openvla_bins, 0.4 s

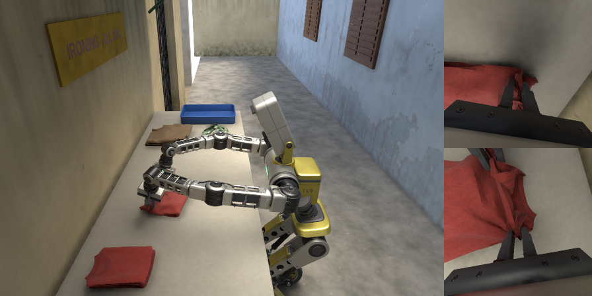R -324 204 1547, -29 93 24, -95 -30 5, 16. L -338 267 1421, -19 72 66, -95 -31 6, 16. Base. Camera 923, -1 -89 -45

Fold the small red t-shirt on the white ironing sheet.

126 128 129 129 127 130 52 126 128 129 129 127 130 52 128 128 128
